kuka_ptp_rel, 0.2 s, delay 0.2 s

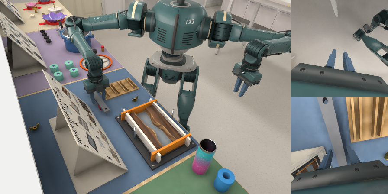R joints 76 69 -90 113 -100 80 -2, 399 -317 35, 0 0 -100, -73 68 0, 46. L joints 103 83 -93 130 -82 97 -8, 322 329 170, 0 0 -100, -82 -58 0, 22. Torso joints 355. Base. Camera 1130 55 733, -75 -14 -65, -22 97 5

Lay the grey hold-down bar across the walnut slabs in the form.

R: GRIP(5.9)
